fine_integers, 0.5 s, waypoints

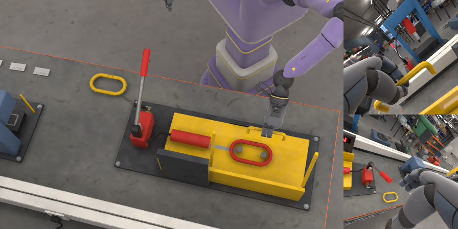R 409 61 1452, 0 0 -100, 100 0 0, 83, tips 17 -11 104, 26 92 107, 7 92 107. L 402 636 1316, 20 21 -96, -68 -67 -29, 0, tips 17 -36 104, 26 -44 105, 7 -45 105. Camera 923 1080 2916, -15 -39 -91, -86 51 -7
40892,6101,145247,22212,22216,-52,8260,1666,-1083,10422,2632,9175,10657,718,9175,10657,40178,63644,131637,-26431,10967,-1581,0,1687,-3571,10429,2632,-4449,10489,718,-4451,10489

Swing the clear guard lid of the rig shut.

40987,6019,145224,22217,22219,-25,8260,1666,-1081,10422,2632,9174,10657,718,9174,10657,36031,59409,128587,-25266,10484,-2133,28,1808,-4331,10144,2632,-3903,10218,718,-4364,10447
